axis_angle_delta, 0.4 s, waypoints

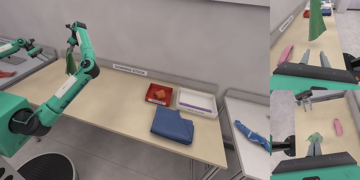R 668 -77 421, 0 53 -85, 100 -1 0, 3. L 645 183 292, 8 -82 -57, -99 1 -16, 36. Base. Camera -243 -822 901, 76 17 -62, 27 -96 7

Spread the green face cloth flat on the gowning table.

right rotation: 0.35 -0.01 0.94 0.1; gripper: 0.2
left position: 0.0 0.0 0.0
